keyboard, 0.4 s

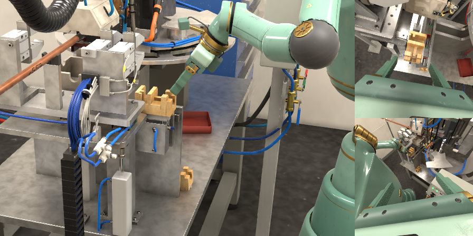R 459 148 1696, -66 65 -38, -55 -7 84, 110. L 24 528 1356, -54 83 14, 25 0 97, 82. Camera 904, 1 42 91, 100 -3 0

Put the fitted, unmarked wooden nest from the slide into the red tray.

L> a24 f33 w4 e1
